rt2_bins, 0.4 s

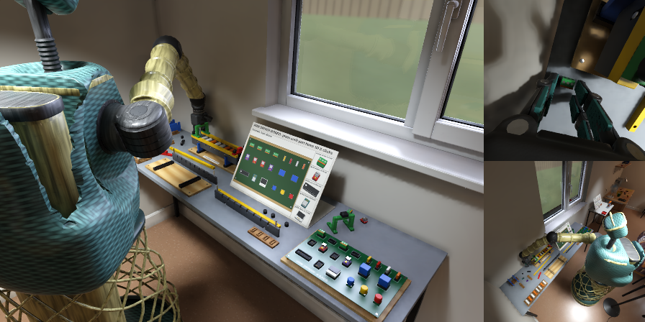R 932 -90 759, -1 0 -100, -83 56 1, 33. Base. Camera -705 -638 1515, 87 16 -47, 18 -98 -1

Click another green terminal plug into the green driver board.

0 128 129 127 128 128 128 180 128 128 128
